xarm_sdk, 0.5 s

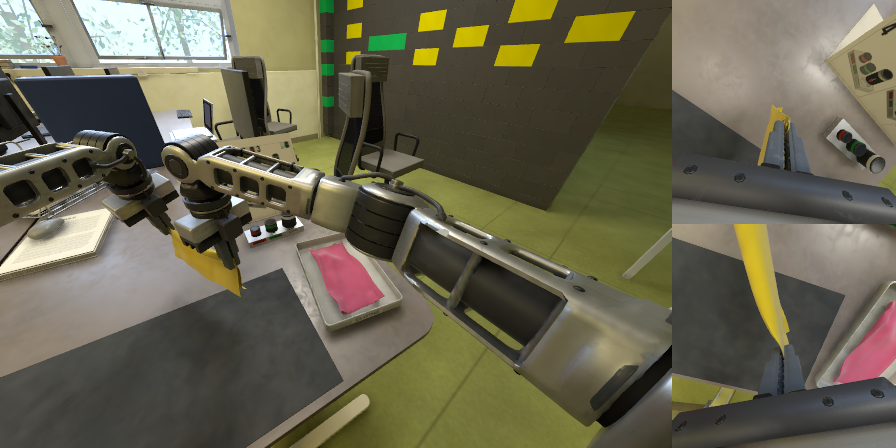R 502 82 171, 0 0 -100, 69 -72 0, 3. L 665 239 172, 27 1 -96, 67 -72 18, 3. Base. Camera 124 -25 497, 78 -23 -58, -28 -96 0
right.set_servo_cartesian([502.3, 81.5, 171.3, 179.8, 0.0, 43.9])
right.set_gripper_position(26)
left.set_servo_cartesian([664.9, 239.3, 172.0, 169.2, -11.7, 45.0])
left.set_gripper_position(26)
base.move(0.0, 0.0, 0.0)

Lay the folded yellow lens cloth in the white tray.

right.set_servo_cartesian([502.6, 79.9, 171.3, 179.8, 0.0, 43.4])
right.set_gripper_position(20)
left.set_servo_cartesian([665.9, 237.5, 172.0, 169.3, -11.8, 44.9])
left.set_gripper_position(22)
base.move(0.0, 0.0, -12.9)
